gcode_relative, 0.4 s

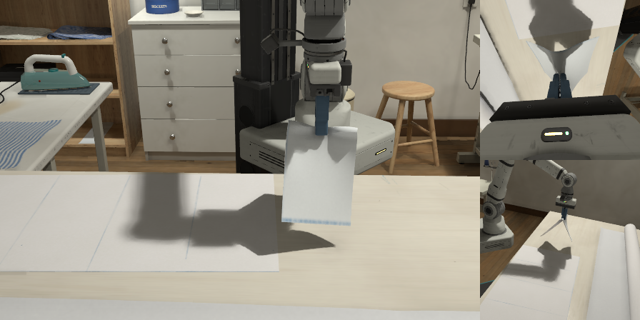R 365 -363 1079, 1 2 -100, -71 71 1, 2. Camera 933 -1035 1428, -69 59 -43, 66 75 -2

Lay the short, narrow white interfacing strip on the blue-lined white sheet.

G91 G1 X-70.3 Y-63.8 Z3.3 A-0.1 B0.1 C0.5 S0.0
